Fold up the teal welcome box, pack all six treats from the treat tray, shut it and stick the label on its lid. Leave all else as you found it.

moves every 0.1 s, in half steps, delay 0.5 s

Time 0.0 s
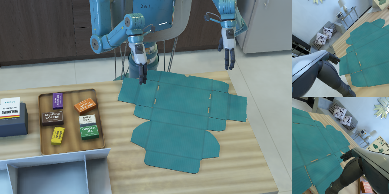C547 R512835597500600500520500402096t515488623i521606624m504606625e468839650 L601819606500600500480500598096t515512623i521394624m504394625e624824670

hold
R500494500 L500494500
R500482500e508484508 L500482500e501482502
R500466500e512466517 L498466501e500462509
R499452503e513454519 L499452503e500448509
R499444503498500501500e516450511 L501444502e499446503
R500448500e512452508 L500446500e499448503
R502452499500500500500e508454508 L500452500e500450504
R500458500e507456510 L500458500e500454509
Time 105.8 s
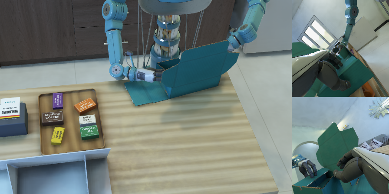C547 R542841602593518531536460415016t519536622i521566625m505567625e481804663 L588843622472595489588530536052t515487625i521420626m504420625e651800698

hold
hold
L508508503505500487500t500495500m500501500
L515516504509500476500m500501500
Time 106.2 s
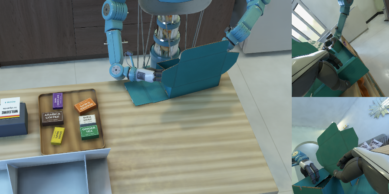C547 R542841602593518531536460415016t519536622i521566625m505566625e481804663 L588847622489599496592512537052t515487625i521420626m504420625e649799693

L520516506507500482500t500495500m500501500
L521516508t500495500
L521514508t500496500
L518510505t500496500
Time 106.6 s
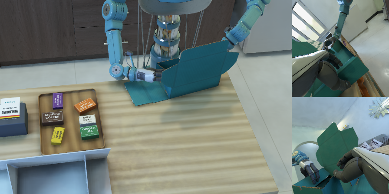C547 R542841602593518531536460415016t519536622i521566625m505566625e481804663 L588847622492600497592509537052t515486625i521419626m504420625e650798692

L514506503t500496500
L512504501t500496500m500501500
Lt500496500i499500500m500501500
Lt500496500m500501500
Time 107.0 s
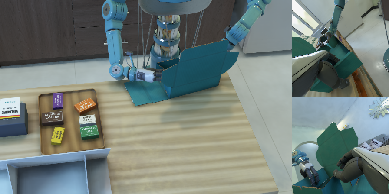C547 R542841602593518531536461415016t519536622i521566625m504567625e481804663 L593851624500600500593500537045t515479625i521419626m504419625e651797692

L504502500t500496500i500500499m500501500
Lt500496500i500499500m500501500
Lt500496500m500501500
R499506503 Lt500496500m500501500
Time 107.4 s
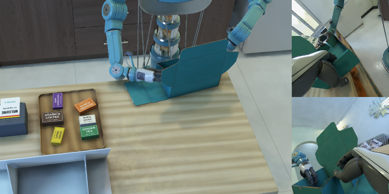C547 R542841602593518531536461415016t519536622i521566625m504567625e481804663 L595851624500600499593500537043t515475625i521416626m504417626e652797693

R499486503t496489502i500503500m500503500 Lm500501500
R502462504499500503500t496483502i500509500m500509500 Lt499497500i500500499m500501500
R506440504484492507500t497483501i500513500m500512500 Lt499496500i500499500
R512432503467480514500t499488501m500510500 Lt500494498i500504500m500503499
R525448502457474517500t500493500i500506500 Lt503479491i500515499m500508498
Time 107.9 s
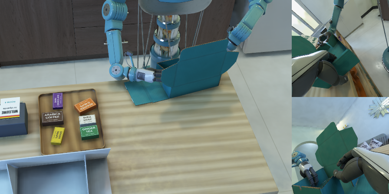C547 R542841602593518531536461415016t519535622i521566625m504567625e481804663 L595851625500600499593500537040t516469625i521414626m504415626e652797693

R538470501455474517500 Lt505466483i499525496m500514497
R544482505455474517500 Lt504467482i499525495m500515497
R544486507453474518500 L500500500t503472485i499525494m500513498
R549488507454474520500
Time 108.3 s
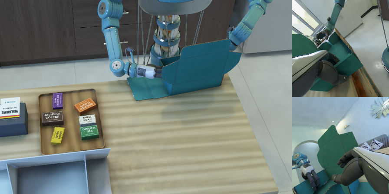C547 R543831603590528534544454423047t515516624i521578625m504578625e474804666 L595851625500600500593500537038t515468625i521415625m504415626e652797694

R553490507456476519500e516476467 Lt503475487i500522494m501510498
R558494507455476517500 Lt503480490i500519494m501508498
R563500509455474517500 Li500520494m500509498
R573510512456474519500 Lt503479488i500521493m500510497
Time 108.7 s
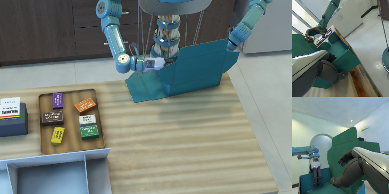C547 R550827603579548538561441447051t515514624i521580625m504580625e476800659 L595851624500600500593500537016t516455620i520425625m504423624e652797693

R580524513458478518500 Lt502478488i500522493m500511497
R584532513462480517500
R583534516463480516500
R582534518473484512500 Lt502476487i498523492m500512496
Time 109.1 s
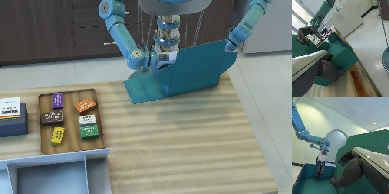C547 R563826605563572530578439484052t515514624i521580625m504580625e482796652 L595851624500600500593500537004t517448619i521431624m504429624e652797693

R574538520484492507500
R548526516
R518510507
hold
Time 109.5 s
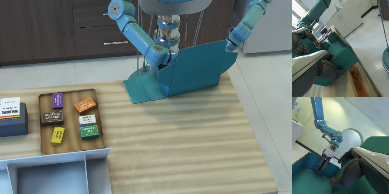C547 R580833607549586516585449514052t515514624i521580625m504580625e495793648 L595851624500600500593500537003t517448620i522431624m504429624e652797693

Lt503477486m501513495
hold
R497508497 Lt502482490i501519494m501511495
R491524495 Lt501489495i501514496m500509497
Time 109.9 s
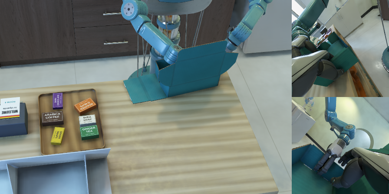C547 R590838610545589511586453521052t515514624i521580625m504580625e504792649 L595851624500600500593500537003t516448621i520431625m504429624e652797693

R489532496 Lt500494497i500511497m500507497
R492528497 Lt499496498i500509497m500506497
R493528499499500503500i500497500 Lt499496499i500509498m500505498
R495528498i500495500m500494500 Li500508498m500505498
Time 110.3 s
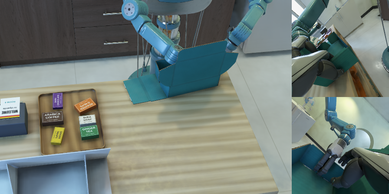C547 R590839609545588511586453521052t515514624i521580625m504580625e504792649 L595851624500600500593500537003t516448621i520431625m504429624e652797693

R493528499500500504500i500493500 Li500506499
Ri500491500m500491499
Ri500492500m500494499 Li500504499
Lt502495498m500505499
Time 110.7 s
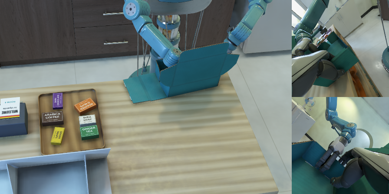C547 R589842609547587511585452521057t515514624i521585625m504586625e507791649 L595851625500600500593500537005t516451622i521432624m504430624e652797693

Ri499493500m500495500
hold
Lt501496498
Ri500494499 Lt502493497i499506498m500507498
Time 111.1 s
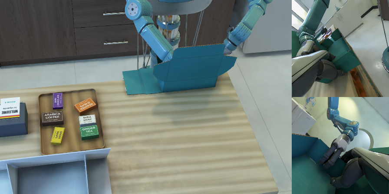C547 R589845609546588511585453521054t515513624i521583625m504581625e508791649 L595851624500600500593500537006t515452623i521432624m504429624e652797693

R495490498m500497499 Lt503482491i499514496m501511496
R495476498i500494499 Lt505471483i499522492m501515494
R497464497m500498499 Li499522492m500515494
R497460497i500495500e472496491 Lt506472483
R497470497i500496500m500499499 Lm500515494
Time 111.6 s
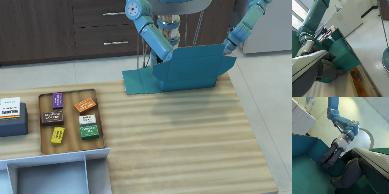C547 R589845609546588511586453521051t515513624i521580625m504579626e508791649 L595851624500600499593500537006t515451622i521432624m504428624e652797693

Ri500500501m500502500 Lm501515495
Ri500504500 Lm501514495
Ri500505500m500503501
hold
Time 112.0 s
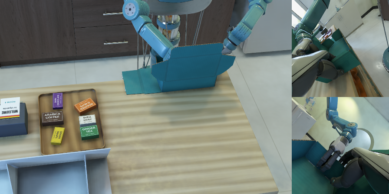C547 R588838608545589511586454521048t515513624i521575625m504577625e504791648 L595851624500600500593500537004t515450622i521433624m504430623e652797693

hold
hold
L501500502
hold
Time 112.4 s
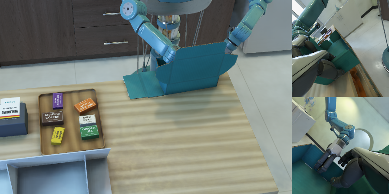C547 R588837608545588511586453521051t515514624i521579625m504580625e502791648 L595851624500600500593500537004t515450622i521433624m504431623e652797693

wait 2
R497506508500512500500 Lt505475485i500519493m500513495
R496512515500524500500 Lt504482491i500515496m500510496
R495516513500518500500 Lt503487494i500511497m500509497
R499514507 L500498500t503490495i499509497m500507497
R501516502 Lt502491496i499507498m500506498
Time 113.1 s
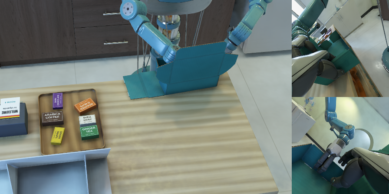C547 R588837608545588511586453521052t515514624i521580625m504580625e502791648 L595851625500600500593500537004t515450622i521433624m504431623e652797694

R499518503500500500500 Lt502492497i499505499m500505499
R496522502m500498500 L500498500500500500500i500504499m500504499
R497524499m500497500
Rm500495500 Lt501492497i500504499
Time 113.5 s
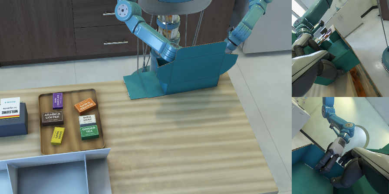C547 R587840610546588506588453511052t515514624i521580625m504581625e497796652 L595851625500600500593500537005t516452623i522433624m504431623e652797694

Ri500497501m500493500 Lm500503499
hold
Ri500495501m500492500 Li500503499
R498518501m500491499
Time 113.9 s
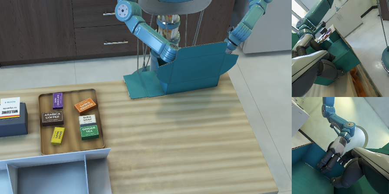C547 R588841610548587506587451511055t515513624i521583625m504585625e497797653 L595851625501600500593500537006t516453623i521433624m504431624e652797694

Ri500494500m500490499 Lt502493497
hold
R496512502m500490499 Lt503483493i499510498m501507498
R497498503i500495499 Lt505471484i499518494m501511496
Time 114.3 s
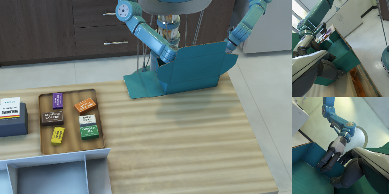C547 R588841610549587506586451512055t515513624i521583626m504584626e498797653 L595851625501600500593500537006t515453623i521433624m504431624e652797694

R497482503m500490498 Lt505468480i499521492m501513495
R497468503i500497500m500491498 Li499522492
R490458502i500500501m500497499 L502500499t505469481m500514495
R479458498i500503500m500505501 L501502497500504500500
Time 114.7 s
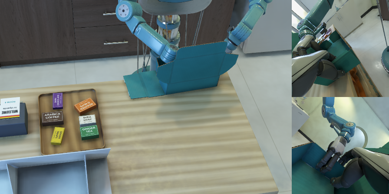C547 R588841611549587506586451511054t515513624i521581626m504583626e497797653 L595851625500600500593500537005t516452623i521433624m504431624e652797694

R479470496i500503500m500507501 L501500493500508500500m500514494
R488486497 L502498490500510500500
L502498490500510500500
L503500492502508499500
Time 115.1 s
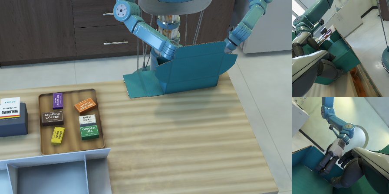C547 R586834611546588506588453511047t515513624i521577626m504573624e494796652 L595851625500600500593500537004t516451623i521434624m504431624e652797694

Rm500501500 L501500493502506499500
hold
hold
hold
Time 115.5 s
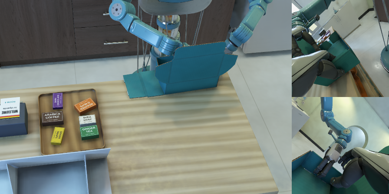C547 R584831611546588506588453511051t515514624i521580625m504580625e490795651 L596851623500600500595500531003t516451623i521434624m504432623e651796691

R459490501 Lt502484493i499511497m500507498
R416480502 Lt500501500i500501500m500501500
R392480508500502500500e401498519 Li500499500m500499500
R390484513500504500500e400496526 Lt500501500i500498500m500498500
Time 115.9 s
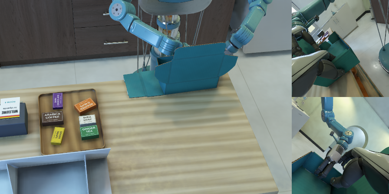C547 R584831611546588506588453511052t515513624i521580625m504580625e490795651 L596851622500600500596500528003t516451623i521433624m504432623e650796689

R392490517502506499500e402494536 Lt500500499i500498500m500498500
R391496520502506499500 Lt500501500i500498500m500497500
R387498521501506497500 Lt500515500i500490500m500491500
R386498524500506496500 L500496500t500530500i500485500m500485501
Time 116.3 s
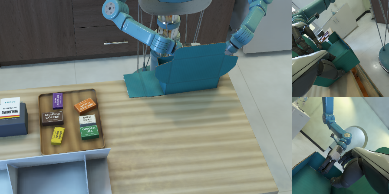C547 R570828611546588505588453511052t515513624i521580625m504580625e477796653 L596851622500600500596500528007t516454624i521433625m504431624e650796689

R389504525500506491500 L501472502t499531501i500482501m500482502
R390512529502506484500 L501442502t499527501i500482501m500481501
R392524528502506475500 L499424503t500521500i500482500m500482500
R395534529502508469500 L494420501500498500500t500518500m500485500
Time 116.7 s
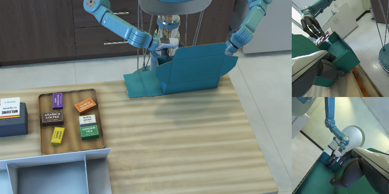C547 R543826616548588503588452506052t515513624i521580625m504580625e457794663 L596851622500600500596500528023t516462624i521425625m504424624e650796689

R401542533501512467500 L481428491500492500500i500492499
R407548537499522468500e488514577 L463440479500484500500m500497500
R423552538498536477500 L443460470500476500500t500502500i500501500m500501500
R439554540500550489500 L435484465500470500500i500502501m500503500
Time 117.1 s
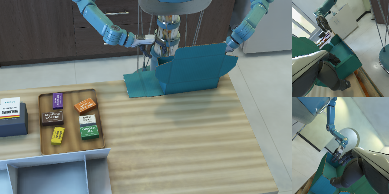C547 R524828621557582501582443502052t515513624i521580625m504580625e443792678 L596841623500600500596500528075t515493625i521403626m504402626e653793689

R458554538502556499500 L436514465500472500500i500502500m500504500
R471552533502558504500e533522621 L444540468500476500500i500501500m500504500
R476560524501556502500 L461566476498486501500i500502500m500504500
R477576517497552499500 L478584485m500503500
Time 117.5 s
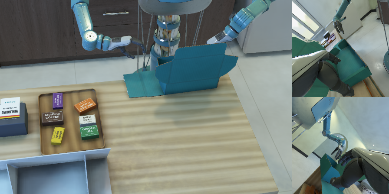C547 R505837628573568489567426491052t515513624i521580625m504580625e440795695 L589828619501600500592499539094t515505625i521398625m504394626e651791684

R483594505493540494500 L489590490
R491604495492530491500 L490584493500500500500
R495598489491522489500 L496552495
R496590491492518491500e576544434 L500520500
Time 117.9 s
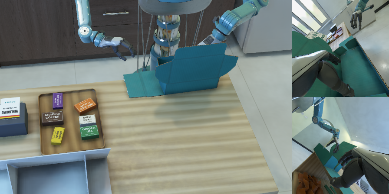C547 R496850634561568458556426462052t515513624i521580625m504580625e446799719 L576837612500600500584500554089t515505625i521401626m504400626e641795680

R497574493493514494500e562532427
R501542497497508497500
R499514498
hold
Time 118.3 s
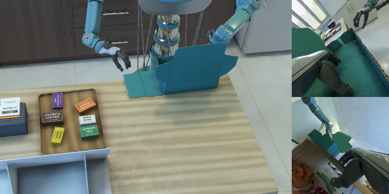C547 R494868633555561443543421456052t515513624i521580625m504580625e464810719 L575851611500600501584499554089t515505625i521402626m504401626e635798681

hold
R513500470 L498522496
R525498443 L498542495
R528498433 L498536496
